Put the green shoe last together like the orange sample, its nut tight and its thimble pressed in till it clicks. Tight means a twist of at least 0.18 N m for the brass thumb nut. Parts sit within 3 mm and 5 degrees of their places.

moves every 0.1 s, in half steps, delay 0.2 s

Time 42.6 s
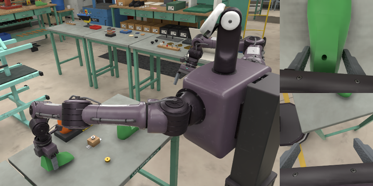C528 R562662564462587468436500577110e647594539 L396693445500600500580500439067e453596404

L504504499
L503504497
L503506497
L503506497
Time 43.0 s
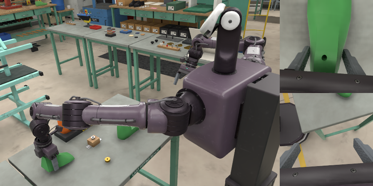C528 R562662564462587468436500577110e647594539 L396694446500600501580500439067e453597404

L503506497
L504506499
L504506499
L504506499
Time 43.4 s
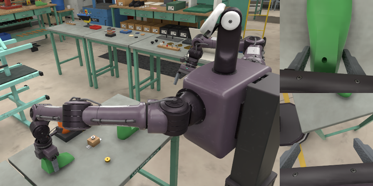C528 R562662564462587468436500577110e647594539 L396696446500600501580500439067e453598404

L503506497
L503506497
L502506499498500501500
L502506499
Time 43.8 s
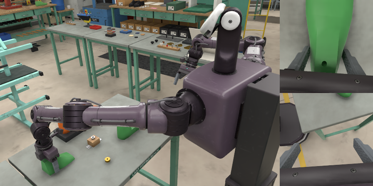C528 R562662564462587468436500577110e647594539 L396697446500600501580500440067e453599405

L503498497
hold
hold
hold
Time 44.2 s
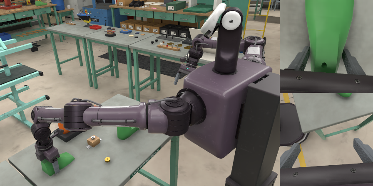C528 R562662564462587468436500577110e647594539 L396698446500600501580500440067e453600405

hold
hold
L503498497500498500535
hold
hold
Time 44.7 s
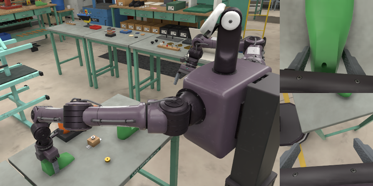C528 R562662564462587468436500577110e647594539 L396698446500600500580500440067e453599405

hold
hold
hold
L504490499
